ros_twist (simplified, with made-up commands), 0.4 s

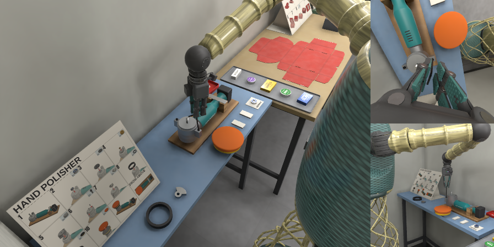R 617 -125 206, 0 0 -100, -84 55 0, 16. Base. Camera 162 527 929, 44 -55 -71, -80 -59 -4

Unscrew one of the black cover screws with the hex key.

twist: {linear: {x: 0.000, y: 0.001, z: 0.021}, angular: {x: 0.00, y: 0.00, z: -0.62}}
gripper: {position: 0.016}
cmd_vel: {linear: {x: 0.000, y: 0.000}, angular: {z: 0.000}}
